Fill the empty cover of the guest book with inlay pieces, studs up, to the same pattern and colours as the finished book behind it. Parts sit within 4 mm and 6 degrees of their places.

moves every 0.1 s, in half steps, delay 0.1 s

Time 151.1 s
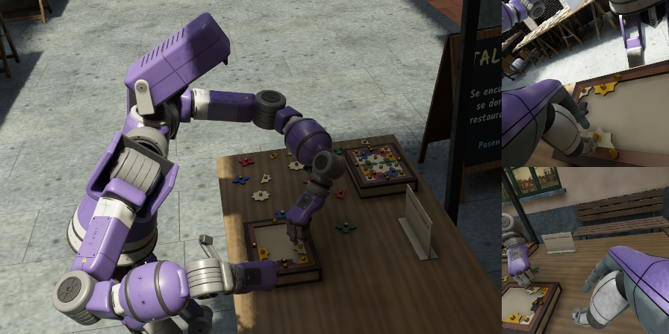C531 R490732518497570571600500504015t515526624i515568625m506544574r490540566e397719492 L515763589500600499577500564008t515469625i515437626m506456572r490460566e499699663

Lm500500502
L498498506502498500500t500503500i500497500
L495492520502494500500i500497499
L491486542500488500500e494484556
L486488565500482500500e486482583
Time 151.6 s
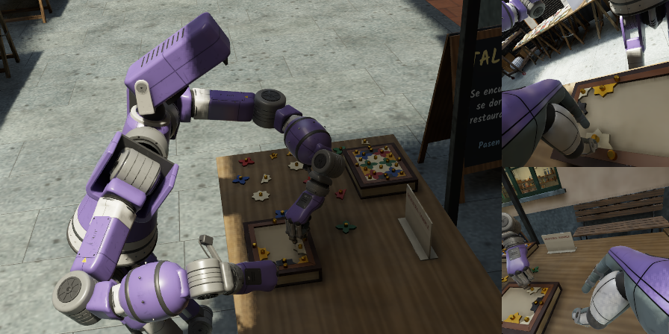C531 R490732518497570571600500504015t515526624i515568625m506544574r490540566e397719492 L514763591500600500576500566010t515471625i515436626m506456574r490460566e498699665

L480492583500478500500e477484599
L478494593500476502500e465488606
L478496597500476502500e457490603
L480498597500478500500e449490599
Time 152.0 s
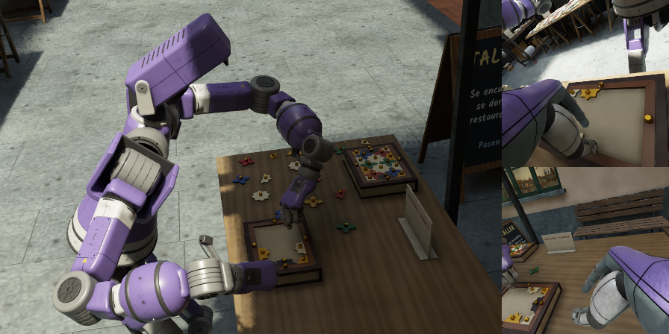C531 R490732518497570571600500504015t515526624i515568625m506544574r490540566e397719492 L511761607500600500565500576012t515472625i515435625m506456574r490460566e494695685

L480498593500478500500e444490590
L480498593500476502500e436490584
L480500595500476502500e431492580
L480502597500476502500e425492575
